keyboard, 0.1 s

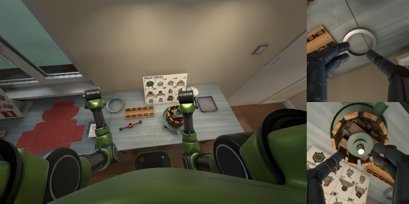R 221 688 355, -2 100 -2, -66 -3 -75, 55, tips 0 -37 145, 12 36 147, -12 36 147. L -417 705 404, -1 99 15, -90 -8 43, 29, tips 0 24 145, 12 -23 147, -12 -23 146. Base. Head -6 59. Camera 950, 0 86 51, 100 0 0

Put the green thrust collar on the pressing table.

R> a1 f12 w1 L> a5 r13 s4 q2 l1 x1
